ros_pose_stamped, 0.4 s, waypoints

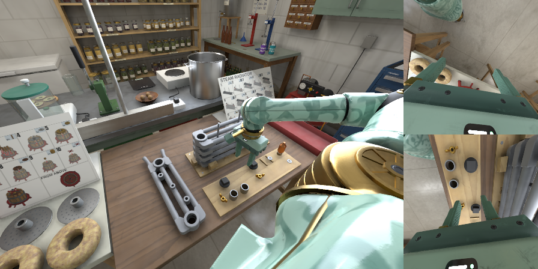R 294 -453 130, 1 0 -100, 99 -13 1, 46. L 298 399 289, -1 -1 -100, -1 100 -1, 110. Base. Head -46 40. Camera 138 -61 578, 53 -55 -65, -72 -69 0
right_pose: {position: {x: 0.2944, y: -0.4530, z: 0.1301}, orientation: {x: 0.751, y: 0.660, z: 0.002, w: 0.004}}
right_gripper: {position: 0.0458}
left_pose: {position: {x: 0.2981, y: 0.3987, z: 0.2894}, orientation: {x: 0.004, y: -1.000, z: 0.003, w: 0.003}}
left_gripper: {position: 0.1100}
base: {forward: 0.0000, left: 0.0000, turn_left: 0.000}
head: {pan: -0.804, tilt: 0.704}

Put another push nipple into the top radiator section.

right_pose: {position: {x: 0.2485, y: -0.4203, z: 0.0673}, orientation: {x: 0.735, y: 0.678, z: 0.001, w: -0.002}}
left_pose: {position: {x: 0.2982, y: 0.3988, z: 0.2893}, orientation: {x: 0.004, y: -1.000, z: 0.003, w: 0.003}}
